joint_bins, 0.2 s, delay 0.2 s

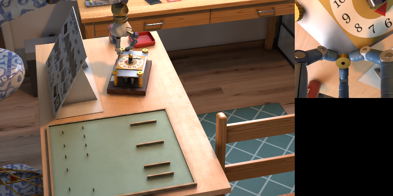R joints 1 65 35 62 -35 62 -150, 640 163 85, 0 0 -100, -100 -6 0, 23, tips 0 -19 133, 17 9 133, -17 10 133. Torso joints 583. Base. Camera 420 -1661 1183, 14 79 -59, 98 -19 -2

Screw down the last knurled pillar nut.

123 125 116 128 140 125 185 11 128 132 126 127 127 126 132 125 126 128 128 128 128
